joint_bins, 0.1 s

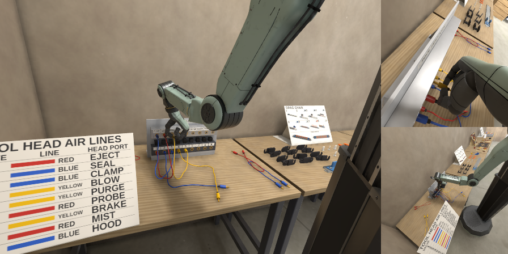R joints 29 20 79 -18 -100 112, 533 -312 141, 34 12 -93, -73 -59 -35, 1, tips 23 41 129, 24 68 131, 8 54 76, -13 52 68. Torso joints 830. Base. Camera 103 386 491, 41 -85 -32, -89 -45 6

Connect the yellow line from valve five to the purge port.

128 129 127 128 129 128 0 128 128 128 128 128 128 128 128 128 128 128 128 128 128 128 128
